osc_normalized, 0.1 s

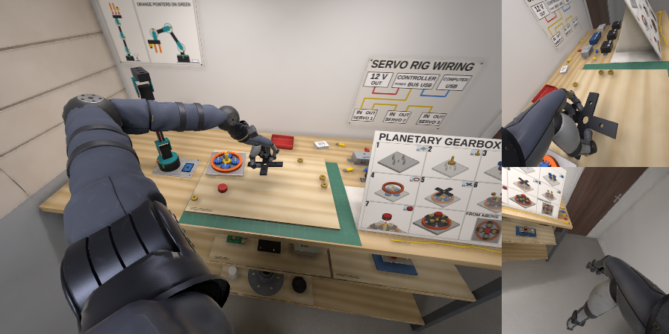R 388 -434 268, 0 0 -100, 100 0 0, 96, tips 15 -12 123, 21 106 124, 4 106 125, -13 107 122, -28 104 102. L 481 468 94, -2 -24 -97, -100 7 1, 23, tips 16 -21 107, 17 -73 107, 6 -44 68, -10 -41 60, -21 -40 54. Base. Head 52 40. Camera 102 67 547, 47 60 -64, 79 -62 0

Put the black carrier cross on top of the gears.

[0.000, 0.000, 0.000, 0.000, 0.000, 0.000, -1.00, 0.000, 0.000, 0.000, 0.000, 0.000, 0.000, 0.000, 0.000, 0.000, 0.000, 0.000, 0.000, 0.000, 0.000, 0.000, -0.052, 0.168, -0.001, 0.000, 0.012, 0.020, 0.61, 0.000, 0.000, 0.000, 0.000, 0.000, 0.000, 0.000, 0.000, 0.000, 0.000, 0.000, 0.000, 0.000, 0.000, 0.000, 0.000, 0.000, 0.000, 0.000, 0.000]
